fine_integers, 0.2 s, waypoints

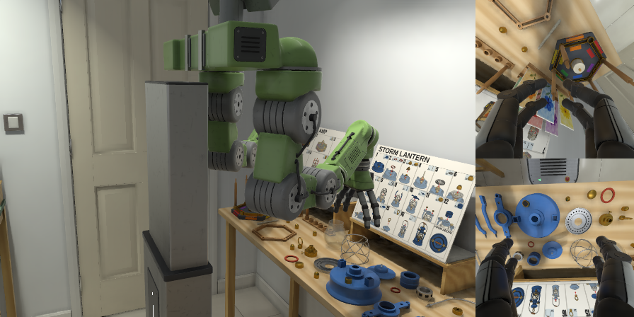R 460 5 1015, 0 0 -100, 0 100 0, 126, tips 18 -74 147, 18 74 147, -18 74 147, -18 -74 147. L 470 609 996, 18 18 -97, -70 71 1, 24, tips 18 20 147, 18 -20 147, -18 -21 147, -18 20 147. Base. Camera -345 -928 1431, 39 90 -20, 92 -39 2
45967,514,101537,6,-31408,35,12610,1842,-7382,14668,1842,7364,14674,-1842,7364,14674,-1842,-7363,14674,46978,60917,99638,-11027,26847,1514,2365,1842,1968,14667,1842,-1997,14673,-1842,-2058,14666,-1842,2034,14661,0,0,0

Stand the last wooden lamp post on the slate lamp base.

45890,532,101548,6,-31419,14,12610,1842,-7381,14669,1842,7362,14675,-1842,7362,14675,-1842,-7362,14675,54842,54834,99177,-6658,28111,838,2332,1842,1935,14682,1842,-1950,14681,-1842,-2144,14700,-1842,2009,14641,-41,29,1
